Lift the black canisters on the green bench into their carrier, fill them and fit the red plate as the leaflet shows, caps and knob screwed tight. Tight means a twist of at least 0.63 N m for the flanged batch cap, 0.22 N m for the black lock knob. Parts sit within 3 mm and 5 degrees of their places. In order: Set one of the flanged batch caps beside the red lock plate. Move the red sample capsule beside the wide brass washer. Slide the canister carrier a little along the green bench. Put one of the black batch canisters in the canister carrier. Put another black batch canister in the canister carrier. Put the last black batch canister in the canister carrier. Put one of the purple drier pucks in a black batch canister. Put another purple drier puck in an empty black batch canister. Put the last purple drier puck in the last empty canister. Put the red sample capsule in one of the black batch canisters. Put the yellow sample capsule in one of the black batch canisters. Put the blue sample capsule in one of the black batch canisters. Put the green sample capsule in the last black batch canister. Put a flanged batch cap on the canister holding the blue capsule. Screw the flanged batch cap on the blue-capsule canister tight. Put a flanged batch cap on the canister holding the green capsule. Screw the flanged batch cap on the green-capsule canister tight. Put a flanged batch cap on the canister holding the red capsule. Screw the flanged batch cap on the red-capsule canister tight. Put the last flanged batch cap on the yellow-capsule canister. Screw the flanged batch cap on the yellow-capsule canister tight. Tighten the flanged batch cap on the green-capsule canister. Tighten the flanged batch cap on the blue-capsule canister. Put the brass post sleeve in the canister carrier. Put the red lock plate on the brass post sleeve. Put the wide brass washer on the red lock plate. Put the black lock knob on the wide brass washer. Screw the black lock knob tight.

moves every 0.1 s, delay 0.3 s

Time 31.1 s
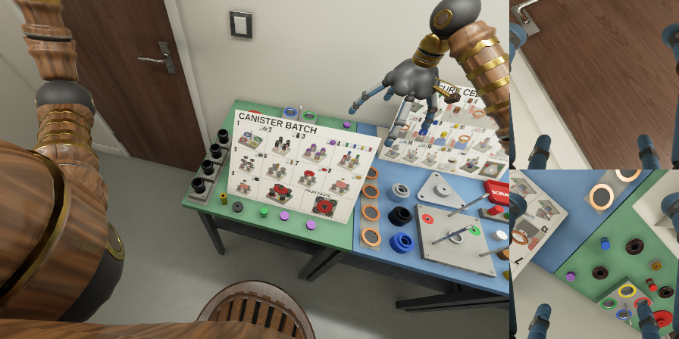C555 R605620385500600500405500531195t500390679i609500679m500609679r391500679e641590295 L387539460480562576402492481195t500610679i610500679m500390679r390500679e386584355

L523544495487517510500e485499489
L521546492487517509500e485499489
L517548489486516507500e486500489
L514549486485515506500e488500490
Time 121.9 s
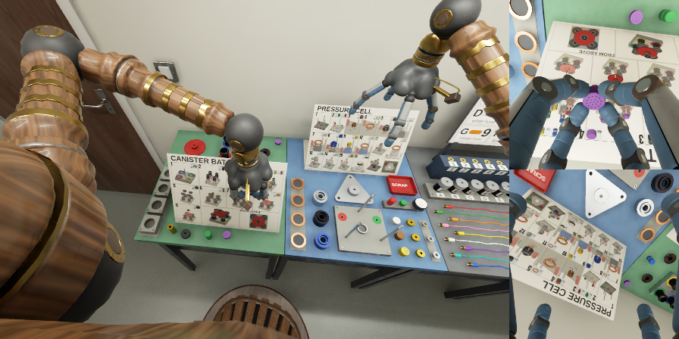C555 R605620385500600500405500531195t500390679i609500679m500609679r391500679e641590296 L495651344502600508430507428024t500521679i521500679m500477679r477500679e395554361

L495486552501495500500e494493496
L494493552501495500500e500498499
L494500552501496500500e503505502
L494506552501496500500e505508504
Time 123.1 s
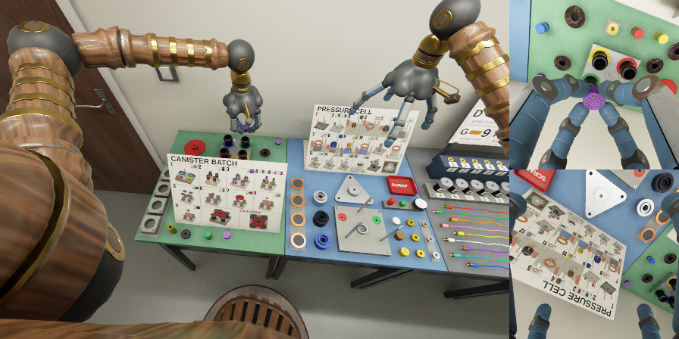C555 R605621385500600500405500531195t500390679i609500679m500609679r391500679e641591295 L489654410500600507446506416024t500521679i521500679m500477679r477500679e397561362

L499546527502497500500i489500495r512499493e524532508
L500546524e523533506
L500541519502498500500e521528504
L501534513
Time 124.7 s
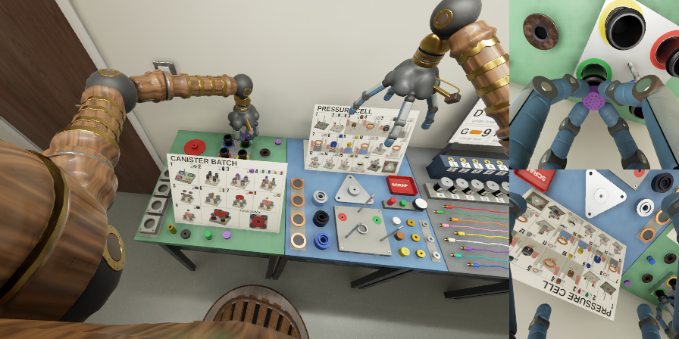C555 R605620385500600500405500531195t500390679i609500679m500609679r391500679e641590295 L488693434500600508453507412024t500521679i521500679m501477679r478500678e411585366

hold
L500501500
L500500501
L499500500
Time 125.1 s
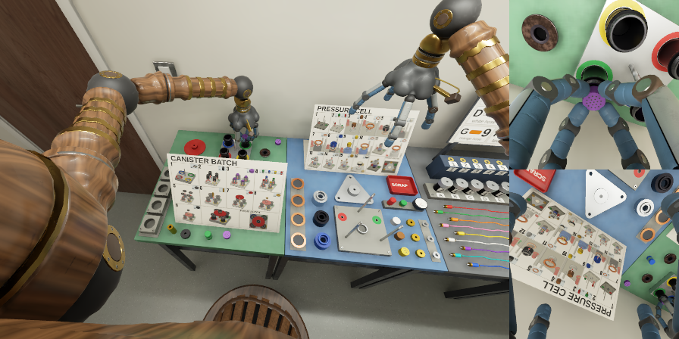C555 R605620385500600500405500531195t500390679i609500679m500609679r391500679e641590295 L488693434500600509453508412024t500521679i521500679m501477678r477500678e411585366

L497500498
L498500497
L499500496
L501501496
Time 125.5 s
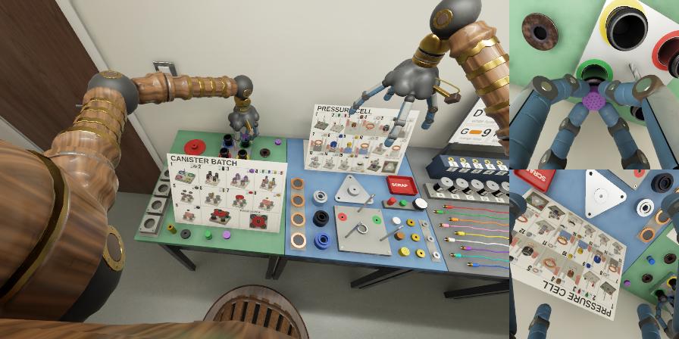C555 R605620385500600500405500531195t500390679i609500679m500609679r391500679e641590295 L487693434500600509453508412024t500521679i521500679m501477678r478500678e411585366

L502500497
L503500499e508500502
L502499501
L500499500
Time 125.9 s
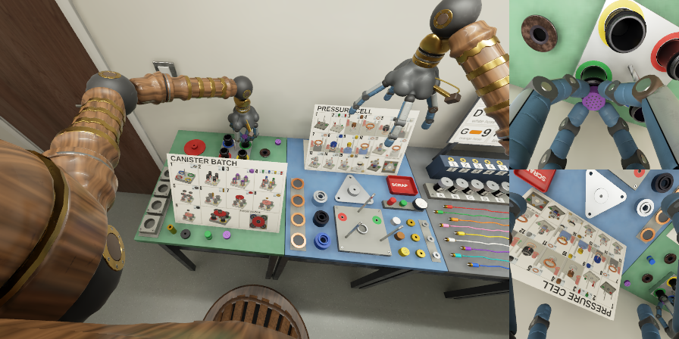C555 R605620385500600500405500531195t500390679i609500679m500609679r391500679e641590295 L488694433500600509453507412024t500521679i521500679m501477678r477500678e411585366

L498500499
hold
hold
Li489499495m499513494r511500495
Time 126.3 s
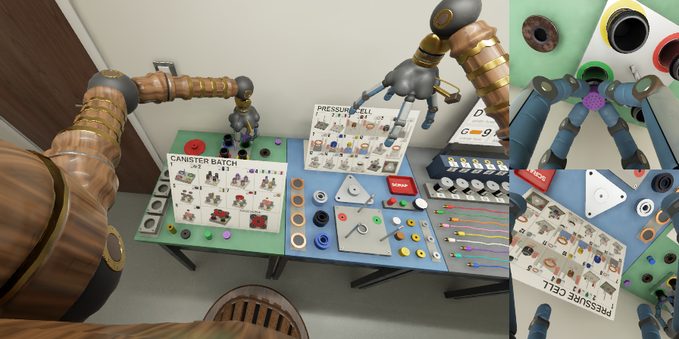C555 R605620385500600500405500531195t500390679i609500679m500609679r391500679e641590295 L488694434500600509453507412024t500521679i521500679m501477678r477500678e412585366

hold
Lt500494497i492499496m499510495r508500496
Lt500498499i497500499m500504498r503500499
Lt500501500i501500500m500499500r499500500
Lt500501500i501500500r499500500
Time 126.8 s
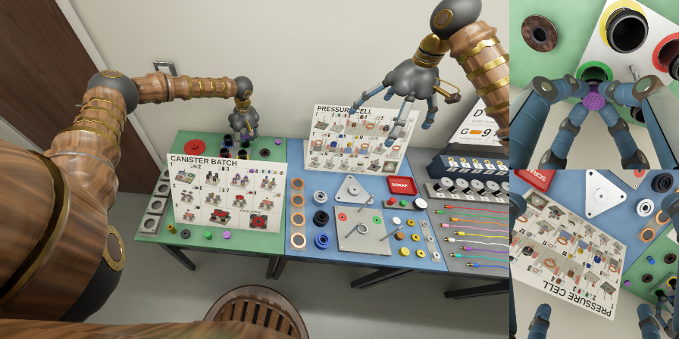C555 R605620385500600500405500531195t500390679i609500679m500609679r391500679e641590295 L488694434500600509453507412024t500521679i521500679m500477679r477500678e412585366

Lt500502500i502500500m500498500r498500500
Lt500502500i502500500m500498500r498500500
Lt500504500i504500500m500496500r496500500
Li505500500m500498500r498500500
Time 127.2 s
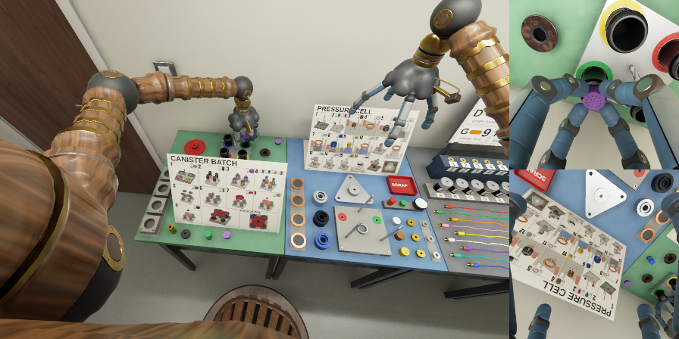C555 R605620385500600500405500531195t500390679i609500679m500609679r391500679e641590295 L488694434500600509453507412028t500523679i523500679m500475679r476500679e412585366

Lt500503500
hold
hold
hold
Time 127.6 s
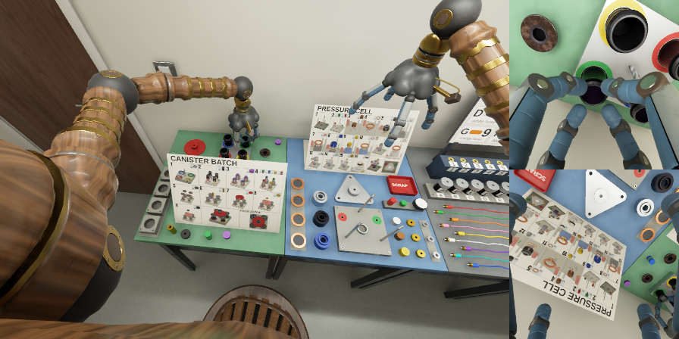C555 R605620385500600500405500531195t500390679i609500679m500609679r391500679e641590295 L488694434500600509453507412035t500526679i527500679m500472679r473500679e412585366

hold
L502489499i499500500
L506480499501502500500
L518480501502505500500
L531487503503507500500t500497500i496500500m500503500r503500500e527495509
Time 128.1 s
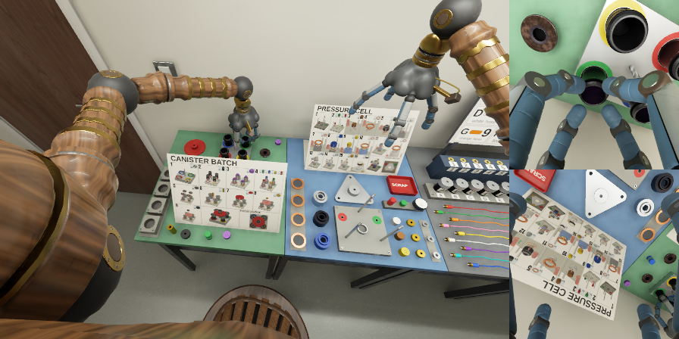C555 R605620385500600500405500531195t500390679i609500679m500609679r391500679e641590295 L488692434500600509453507412036t500528679i528500679m500472679r473500679e411584366

L541494505504510500500t500494500i494500500m500505500r505500500e534498509
L545499507506513500500i494500500m500505500r505500500e537504508
L546505507506514499500t500495500i495500500m500506500r505500500e538509506
L545509508506514499500t500497498i495500497m500505498r505500498e538513503
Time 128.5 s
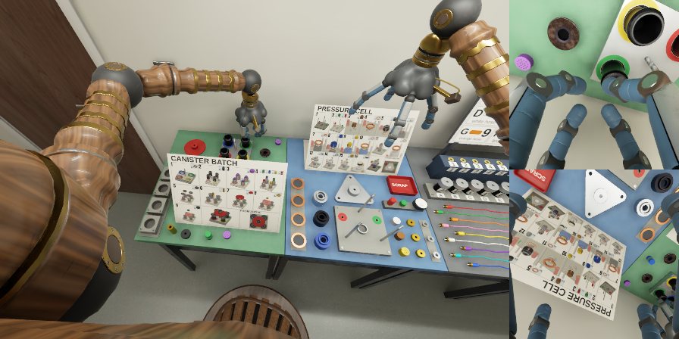C555 R605620385500600500405500531195t500390679i609500679m500609679r391500679e641590295 L500686436501599513444511418031t500525679i525500679m500475679r475500679e419581369

L542515508506513499500t500498500i498500500m500502500r502500500e540515502
L538520508505511498500m500501500r501500500e540518500
L529521508504507498500i501500501
L518520507503503499500
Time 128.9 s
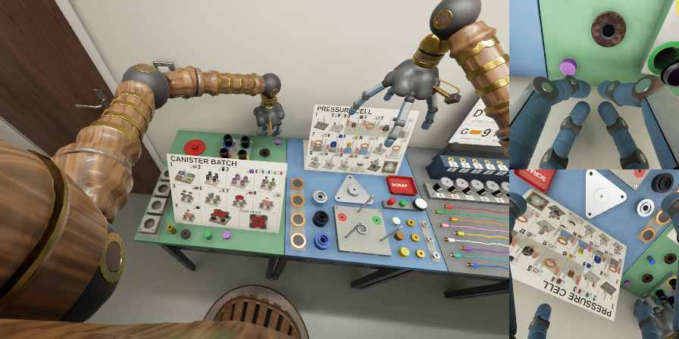C555 R605620384500600500405500531195t500390679i609500679m500609679r391500679e641590295 L520691440505598520428518433020t500520678i519500678m500480678r480500678e435585371

L508513504
L501504500
hold
hold
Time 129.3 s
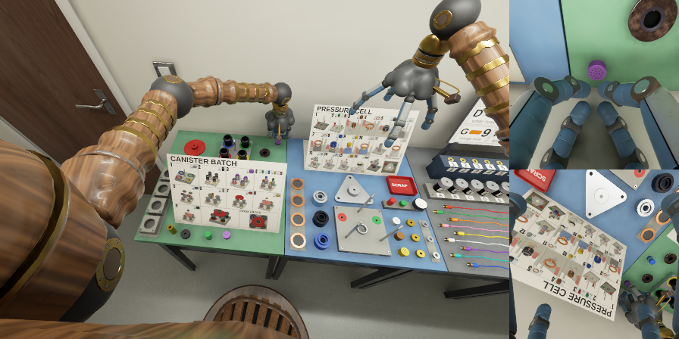C555 R605621384500600500405500531195t500390679i609500679m500609679r391500679e640591295 L530700443508597522424520438020t500520679i520500679m500480679r480500679e445591369

hold
hold
L500509502t500494500i495500500m500505500r505500500
L500518504
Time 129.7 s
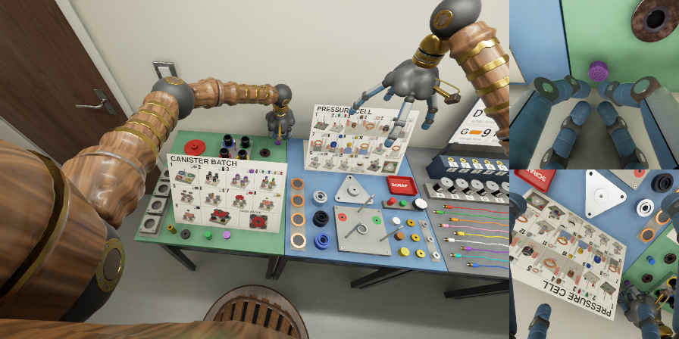C555 R605620384500600500405500531195t500390679i609500679m500609679r391500679e641591295 L530700443508597523424521438020t500520679i520500679m500480679r480500679e445591370

L500520502500501500500t500494500i494500500m500505500r505500500
L500517498t500494500i494500500m500506500r505500500
L499509494t500494500i494500500m500505500r505500500
L498503490t500496501i495500500m500506500r506500500e501501500
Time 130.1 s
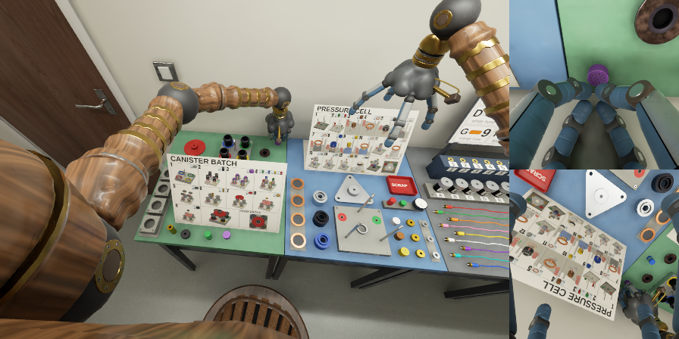C555 R605620384500600500405500531195t500390679i609500679m500609679r391500679e641591295 L530706445508597522424521439010t500514679i515500679m500485679r484500679e449596368

L498503488t500497500i494501499m500507499r507501499
L498503487i496502499m500506498
L498504487t500494497i490503495m501511494r510501494
L498504489t500490494i485503491m501517490r516501490
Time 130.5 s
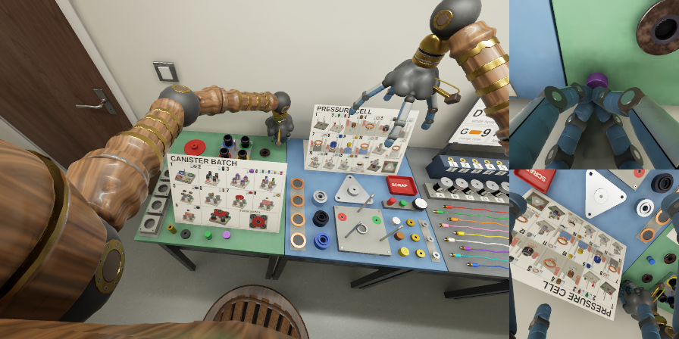C555 R605620385500600500405500531195t500390679i609500679m500609679r391500679e641590295 L530707443509597523424522439001t500507680i511497680m499487682r487499681e447596369

L498503493t500488493i481503489m501521488r520501488
Lr519502489
L499503497
hold
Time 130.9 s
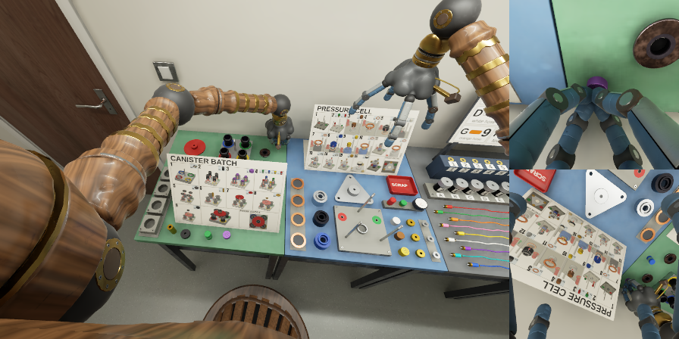C555 R605620385500600500405500531195t500390679i609500679m500609679r391500679e641590295 L530707439509597523424522439000t500507679i510497680m499488681r488498680e444595369

hold
L499501498
L499498499499500500500
L501489499497500501500
L503481498495500502500i482502489m501519488r518501489
L503479497491500503500t500497496i490502493m501510492r510501493
L502483496488500505500t500512499i507502497m501491499r493501498
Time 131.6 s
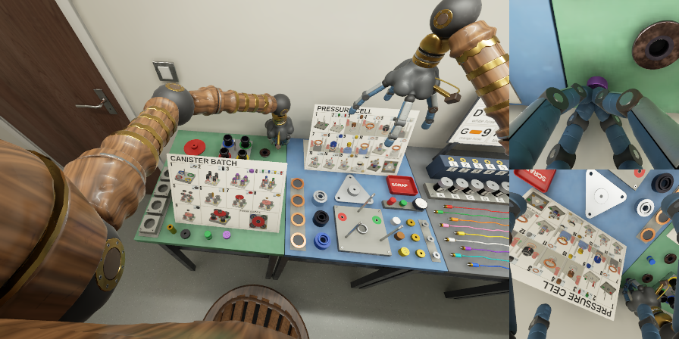C555 R605620385500600500405500531195t500390679i609500679m500609679r391500679e641590295 L530706439508597521424520439000t500507679i511498680m499489681r488499680e445595369

L499490497488500505500t500519500i520502501m501482499r482501499
L494497498490500504500t500520501i520501501m501481500r482500500
L494500499494500502500i514500501
hold
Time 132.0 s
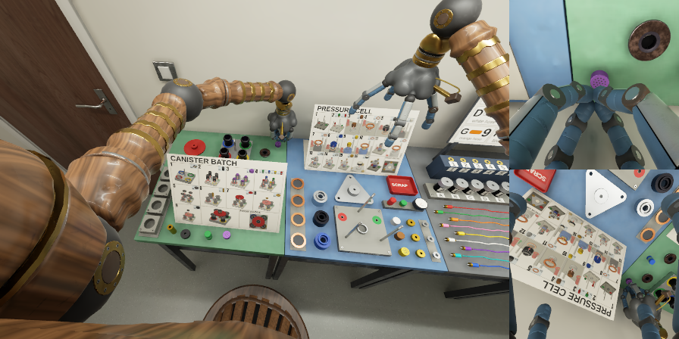C555 R605620384500600500405500531195t500390679i609500679m500609679r391500679e641590295 L530699438502600506423505437015t500517678i517500678m500483678r483500678e454593369

hold
hold
hold
hold
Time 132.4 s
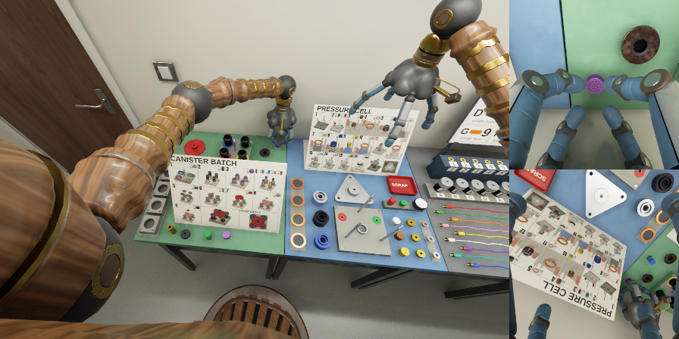C555 R605620384500600500405500531195t500390679i609500679m500609679r391500679e641590295 L529699437500600500423500437041t500530679i530500679m500469679r469500679e457593368

L499512501500499500500e521508496
L500524503
L500526501
L499522499
L498512499
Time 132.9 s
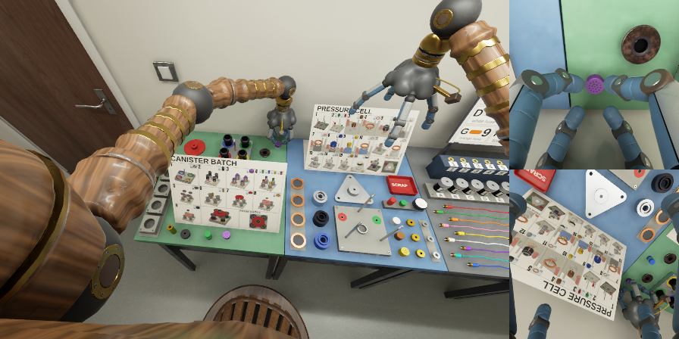C555 R605620384500600500405500531195t500390679i609500679m500609679r391500679e641590295 L529704438500600500423500436041t500530679i531500679m500469679r469500679e462596367

L498503498
hold
Lt500496500i497500500m500503500r503500500
L499498498t500490500i491500500m500508500r509500500
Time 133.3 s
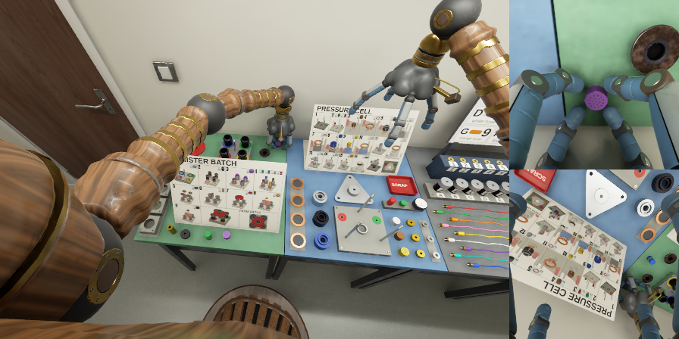C555 R605620384500600500405500531195t500390679i609500679m500609679r391500679e640590295 L529712439500600500423500436041t500530679i531500679m500469679r469500679e465600365

Lt500488500i488500500m500512500r512500500
Lt500494500i494500500m500508500r506500500
Lt500499499i494500499m500501499r501500499
Lt500495497i495500497m500506497r506500497
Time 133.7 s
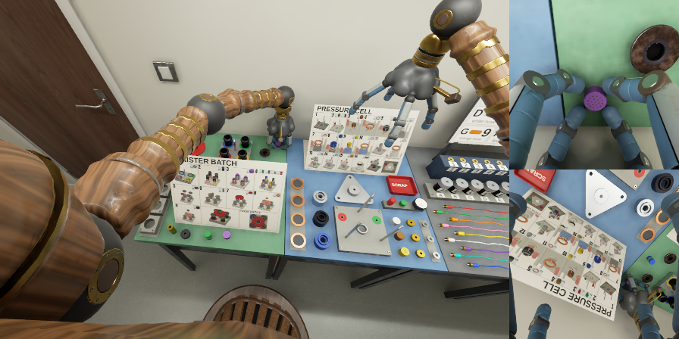C555 R605620384500600500405500531195t500390679i609500679m500609679r391500679e641590295 L529712438500600500423500436030t500523680i526500679m500474679r474500679e465600365

Lt500491495i491500495m500510494r511500494
Lt500492496i492500495
hold
Lr509500496
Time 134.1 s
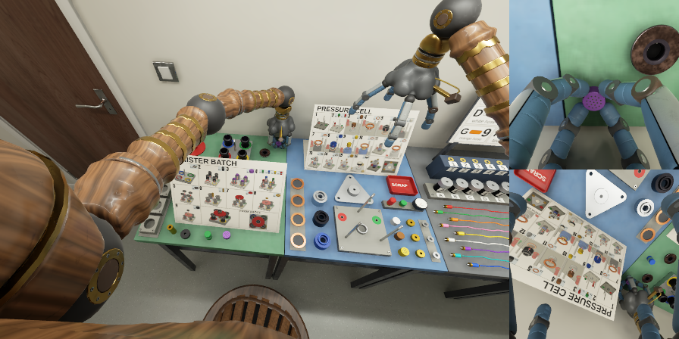C555 R605620384500600500405500531195t500390679i609500679m500609679r391500679e641590295 L529712438500600500423500436025t500521679i521500679m500476680r477500679e465600365

Lm499510496
hold
hold
hold
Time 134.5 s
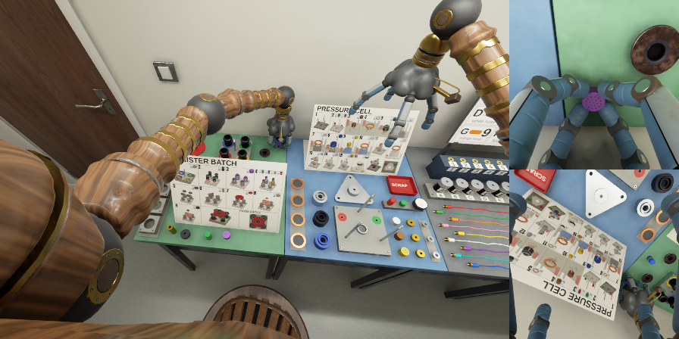C555 R605620384500600500405500531195t500390679i609500679m500609679r391500679e641590295 L529712438500600500423500436024t500520679i521500679m500476679r477500679e465600365

hold
L498498497
hold
hold
hold
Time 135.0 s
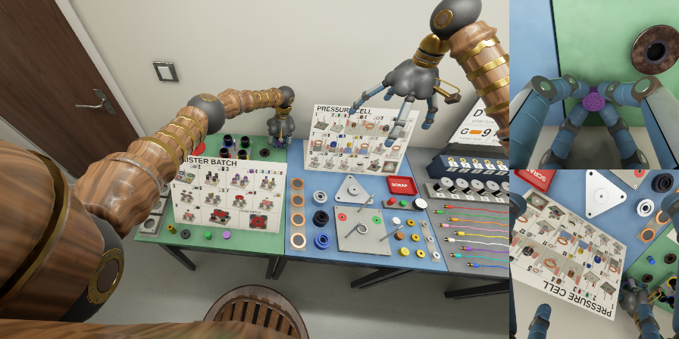C555 R605620384500600500405500531195t500390679i609500679m500609679r391500679e641590295 L529712438500600500423500436024t500520679i521500679m500476679r477500679e465600365

L497487497500499500500
L492475494
L481468490500497500500m499511495e467481511
L470467486499495500500m499511494r510500495e457478510
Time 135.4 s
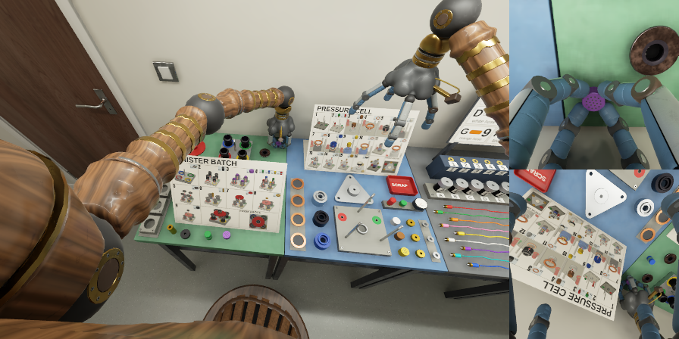C555 R605620384500600500405500531195t500390679i609500679m500609679r391500679e641590295 L529711438500600500423500436024t500520679i521500679m500476679r477500679e462599366

L462468484499494500500t500492496i491500495m499513493r512500494e450480506
L458470482499493500500t500491496i490500495m499514493r513500494e447482501
L454473481499492500500e448484498
L453475480498491500500e449485494
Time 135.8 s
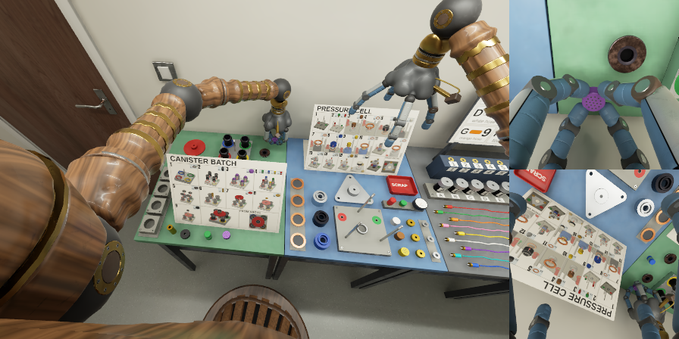C555 R605620384500600500405500531195t500390679i609500679m500609679r391500679e641591295 L520698434500600501427500431024t500520679i521500679m500477679r477500679e440589370

L452478480498491500500e451487491
L451480481498491500500e454488489
L449484481499491500500e454489486
L448488481499491500500e455491483
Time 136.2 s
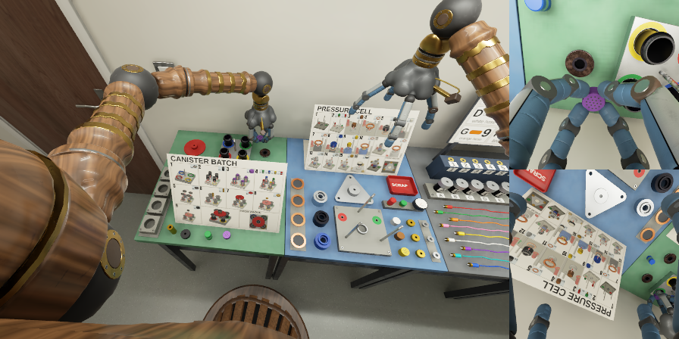C555 R605620384500600500405500531195t500390679i609500679m500609679r391500679e641590295 L500686425500600501436501423024t500520679i521500678m500477679r477500679e415581368

L450496484499492500500e462497483
L453505486498493500500e468503483
L464515491498495500500i491500496m499512494r512500494e479508487
L478522497499497501500t500493497i494500498m499510496r509500496
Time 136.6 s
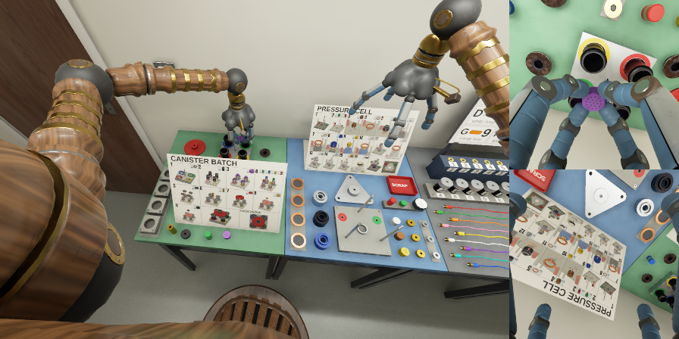C555 R605620385500600500405500531195t500390679i609500679m500609679r391500679e641591295 L478680418500600501447501415024t500520679i521500678m500477679r477500679e393576360

L490518499500498501500
Li493500496m499511494r510500495
L499499499t500492496i492500496m499512494
L500498498
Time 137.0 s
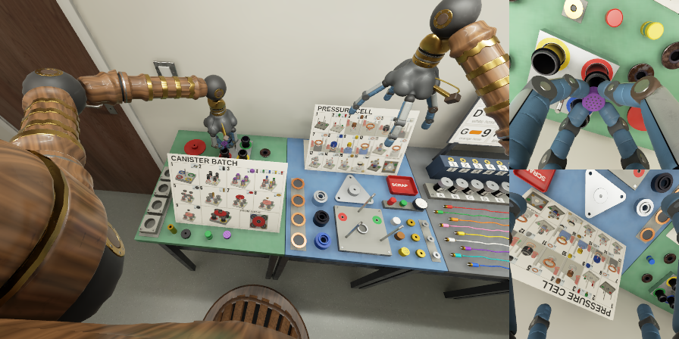C555 R605620385500600500405500531195t500390679i609500679m500609679r391500679e641590295 L464688415500600499453500412024t500520679i522500679m500476679r477500679e387580356

Lt500493496i493500497m499510495
Lr509500495
L501499500
hold
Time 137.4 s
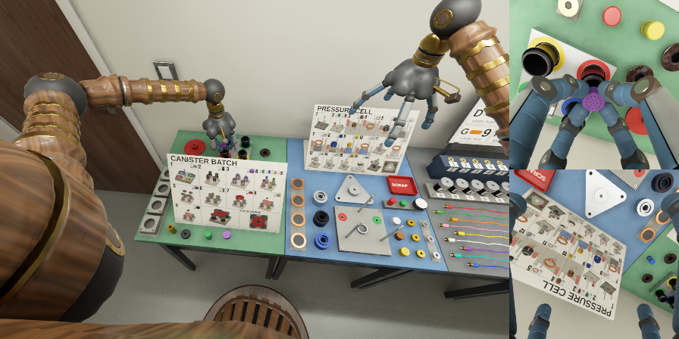C555 R605620385500600500405500531195t500390679i609500679m500609679r391500679e641590295 L464689415500600500454500411024t500520679i521500679m500477679r477500679e386580355

L501499499
L501499499
hold
hold
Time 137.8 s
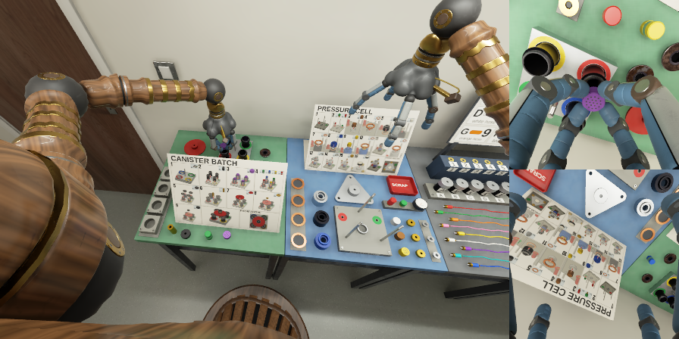C555 R605620385500600500405500531195t500390679i609500679m500609679r391500679e641590295 L464689416500600500454500411024t500520679i521500679m500476679r477500679e386580355

L500505498
L500511498
L501511498
L501508498
L500504499
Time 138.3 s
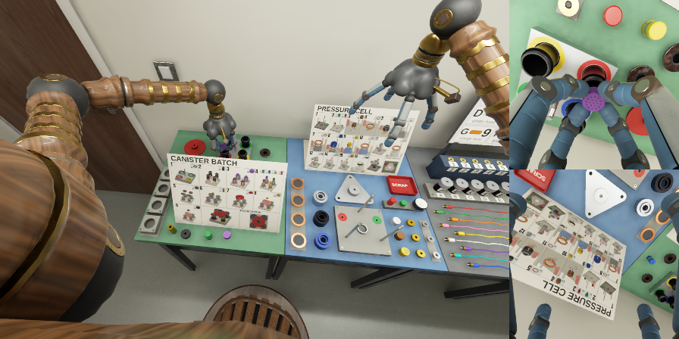C555 R605620385500600500405500531195t500390679i609500679m500609679r391500679e641590295 L464691416500600500454500411024t500520679i521500679m500476679r477500679e387582355

L500501499
hold
hold
Lt500495498i495500498m499508496r507499497
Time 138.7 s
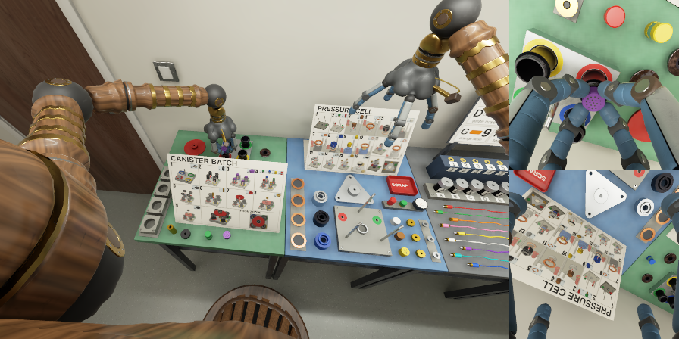C555 R605620385500600500405500531195t500390679i609500679m500609679r391500679e641590295 L464694415500600500454500411024t500520679i521500679m500476679r477500679e388583355

Lt500498499i498500499m500503499r502500499
Lt500501500i501500500m500499500r499500500
Lt500501500i501500500m500499500r499500500
Lt500502500i502500500m500498500r498500500
Lt500502500i502500500m500498500r498500500
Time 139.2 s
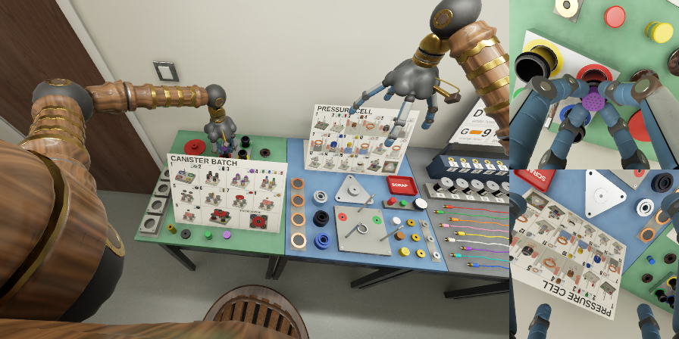C555 R605620385500600500405500531195t500390679i609500679m500609679r391500679e641590295 L464694415500600500454500411026t500521679i522500679m500475679r476500679e388583355

Lt500506500i505500500m500495500r495500500
Li504500500m500497500r497500500
Lm500499500r499500500
Lm500501500
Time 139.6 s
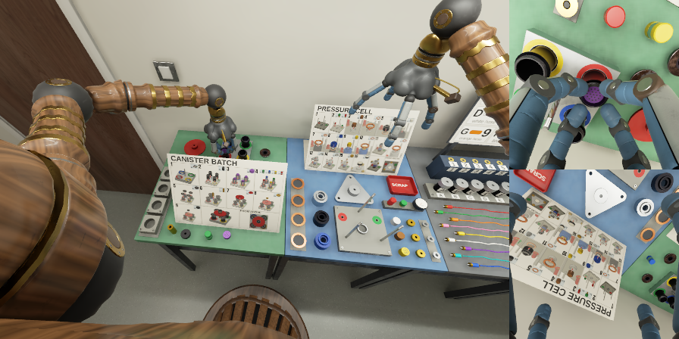C555 R605620385500600500405500531195t500390679i609500679m500609679r391500679e641590295 L464694415500600500454500411032t500524679i525500679m500473679r473500679e388583355

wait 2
L500484495500503500500e500490502
L499468490500505500500e494480500
L499458484500509500500e489474497
L499454478499513500500e490472497
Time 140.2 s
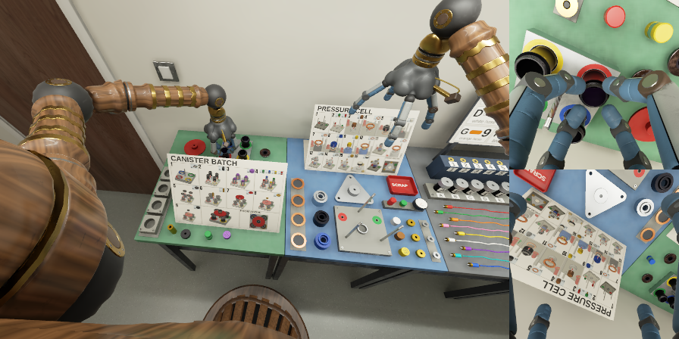C555 R605620385500600500405500531195t500390679i609500679m500609679r391500679e641590295 L464693415500600500453500412037t500528680i528500679m500472679r472500679e387581355

L500451475499516501500e490470496
Re498500502 L501452473499518501500e490472495
Re498500502 L502454471498519501500e491473494
L502456468498520501500e493473494
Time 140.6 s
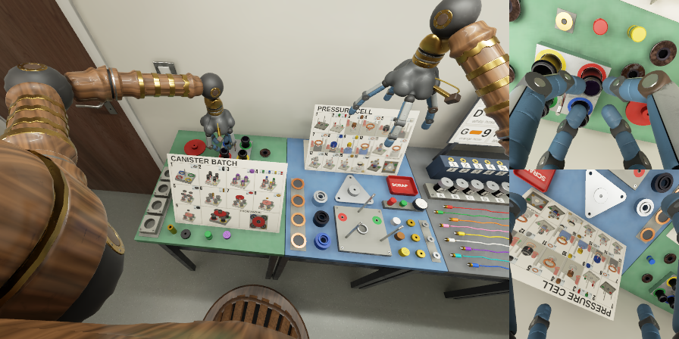C555 R605620385500600500405500531195t500390679i609500679m500609679r391500679e641591295 L463675408500600500439500420037t500528680i528500679m500472679r472500679e380568352

L503459465498522501500e493473493
L504462462498523501500e494475493
L505467457498524501500e494480493
L506472454499525501500e497481494
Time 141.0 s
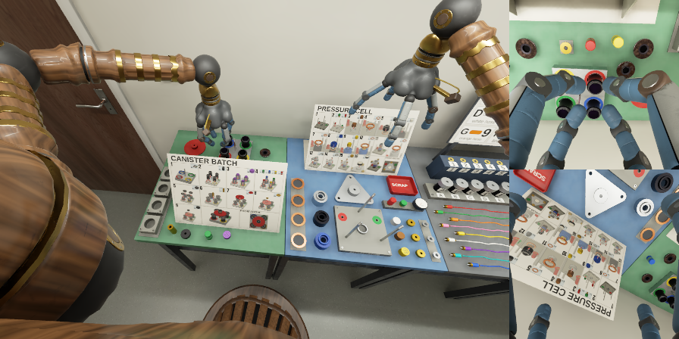C555 R605620385500600500405500531195t500390679i609500679m500609679r391500679e641591295 L464655395498600500418499442037t500528680i528500679m500472679r472500679e375554348

L508480451499525501500
L508489448498525501500
L508501448499526501500e503500502
L508512449499526502500e508504508
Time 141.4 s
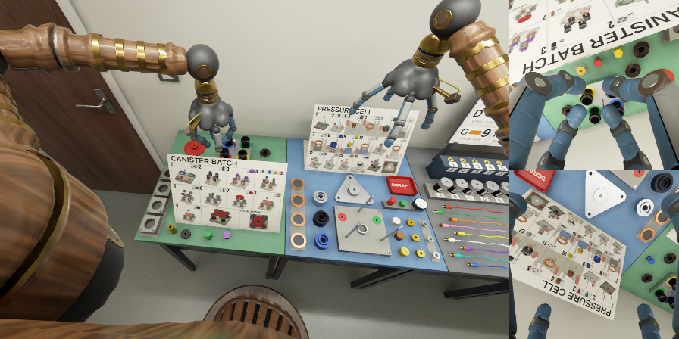C555 R605620385500600500405500531195t500390679i609500679m500609679r391500679e641591296 L466641376497600501403497476037t500528680i528500679m500472679r472500679e371545344

L508521451499525502500e511511512
L507529455499525501500e512518513
L506535460499524501500e514523515
L505538465500523501500e516527516
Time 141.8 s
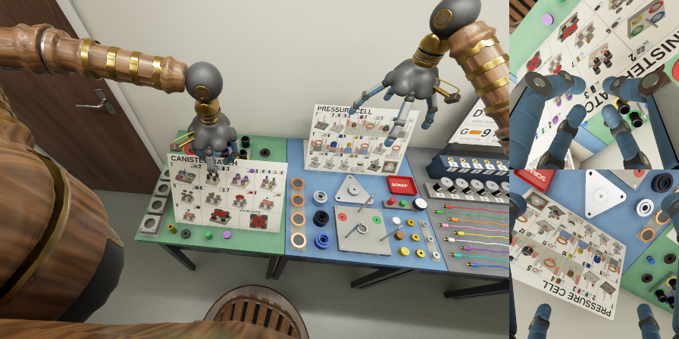C555 R605620385500600500405500531195t500390679i609500679m500609679r391500679e641591296 L469644354495600502401494515037t500528680i528500679m500472679r472500679e373547346

L504541469500523500500e516529514
L503544471500522500500
L502546474500520501500
L502547477501518501500
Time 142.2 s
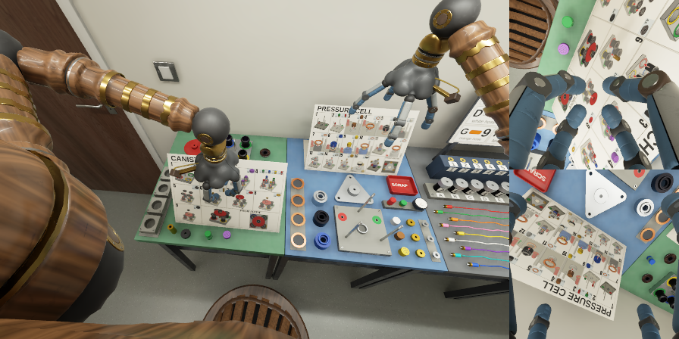C555 R605620385500600500405500531195t500390679i609500679m500609679r391500679e641591296 L471661338494600504414493550037t500528680i528500679m500472679r472500679e380558352

L501548480501517500500
L500547482500515500500
L499542485500511500500
L500533488501508500500
